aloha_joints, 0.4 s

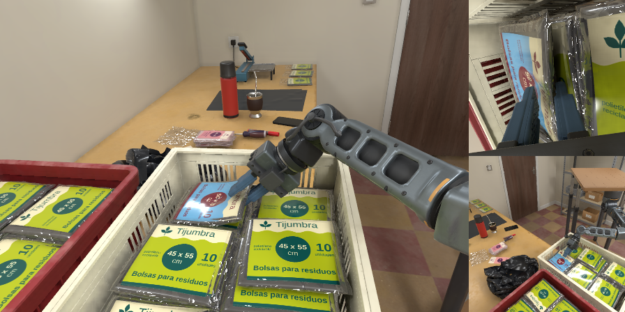R joints -7 87 91 109 134 66 25, 795 -461 187, 52 -52 -68, -48 48 -73, 22. Torso joints 230. Camera 1080 15 571, -45 -76 -47, -84 53 -7
[-0.131, 1.527, 1.582, 1.897, 2.345, 1.151, 0.432, 0.23, 0.230]

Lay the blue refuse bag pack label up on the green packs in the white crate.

[-0.171, 1.558, 1.539, 1.993, 2.280, 1.222, 0.420, 0.23, 0.230]
